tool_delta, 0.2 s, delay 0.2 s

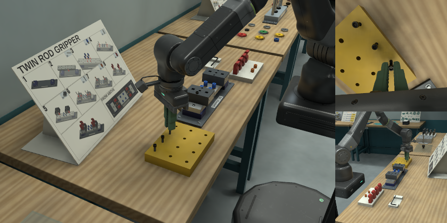R 15 553 808, 0 100 0, -50 0 86, 8. Base. Camera 616, 1 53 85, 100 -1 0

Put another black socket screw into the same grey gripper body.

R475515452500500461492 B500500500
